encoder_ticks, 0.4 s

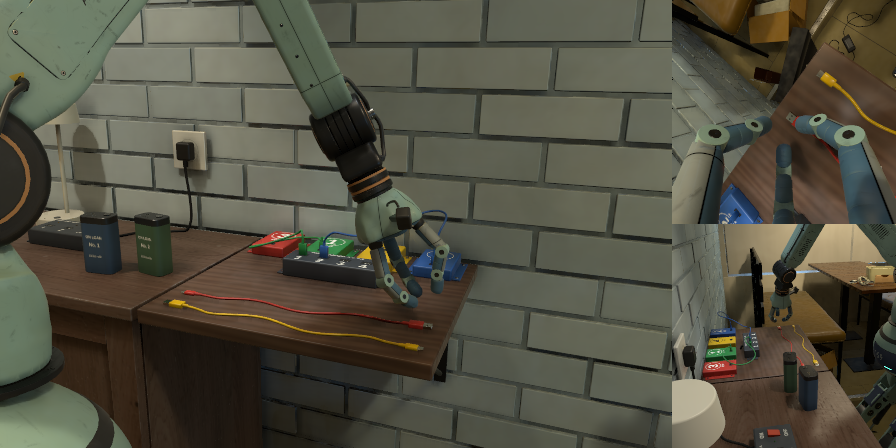R joints 31 27 113 -48 27 -75, 357 -352 857, -3 -46 -89, 5 88 -46, 30, tips 0 -23 146, 20 11 147, -20 11 147. Torso joints 229. Base. Camera -418 -411 1159, 94 22 -26, 23 -97 1
2402,2358,3329,1506,2351,1198,30,0,-23,146,20,11,147,-20,11,147,229,0,0,2048

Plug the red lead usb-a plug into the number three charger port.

2400,2372,3329,1483,2344,1222,30,0,-23,146,20,11,147,-20,12,147,229,0,0,2048
